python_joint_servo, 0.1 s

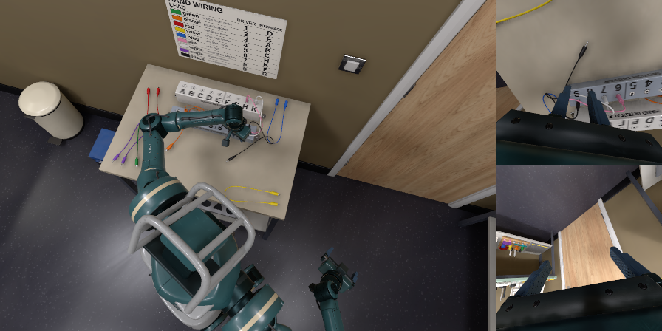R joints 80 89 -109 137 -159 50 -104, 410 -329 99, 71 0 -71, 0 100 0, 110. L joints 56 58 -51 109 71 -100 50, 456 300 138, 12 2 -99, -14 99 0, 32. Torso joints 388. Base. Camera 63 -134 1344, 26 24 -93, 74 -68 3
right.servo_j([1.397, 1.548, -1.905, 2.384, -2.773, 0.864, -1.811])
right.gripper.move(0.110)
left.servo_j([0.982, 1.005, -0.886, 1.898, 1.235, -1.749, 0.876])
left.gripper.move(0.032)
torso.move(0.388)
base.move(0.000, 0.000, 0.000)

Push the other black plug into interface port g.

right.servo_j([1.395, 1.546, -1.907, 2.381, -2.779, 0.862, -1.807])
left.servo_j([1.025, 0.954, -0.916, 1.796, 1.328, -1.838, 0.818])
torso.move(0.389)
